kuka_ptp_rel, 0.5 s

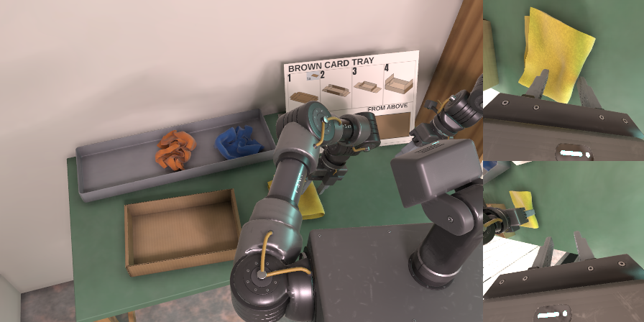R joints 88 42 -92 97 -62 16 -49, 542 -189 161, -2 51 -86, 28 -82 -49, 41. L joints 93 -16 -134 64 -72 22 0, 529 68 43, -7 35 -93, 19 -91 -36, 56. Torso joints 805. Base. Camera -242 295 1203, 61 -2 -79, -6 -100 -2

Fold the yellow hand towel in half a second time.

R: PTP_REL {A1 -0.79, A2 -0.21, A3 -0.32, A4 -0.47, A5 0.60, A6 -0.47, A7 -0.54}
L: PTP_REL {A1 4.55, A2 11.73, A3 6.37, A4 14.92, A5 7.30, A6 -6.69, A7 4.61}
SET_torso({t1 7.9})
